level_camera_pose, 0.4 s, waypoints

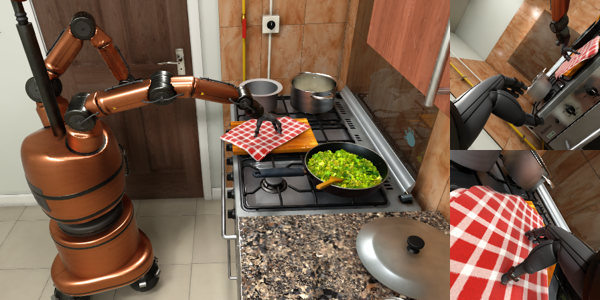R 146 776 1295, 2 100 1, 93 -3 37, 81, tips 13 -10 103, 18 89 104, 3 90 105, -11 90 102. L -258 703 1531, 71 71 0, -71 71 -1, 61, tips 12 -2 104, 18 -76 106, 3 -76 105, -11 -76 102. Camera 1707, -2 55 83, 100 3 0
R536694574502600501593497537081t500500500i500500500m500500500r500500500 L436676633571571500429571499061t500500500i500500500m500500500r500500500

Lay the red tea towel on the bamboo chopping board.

R537697574501600501599498516072t504508502i500499500m499498501 Li500501500
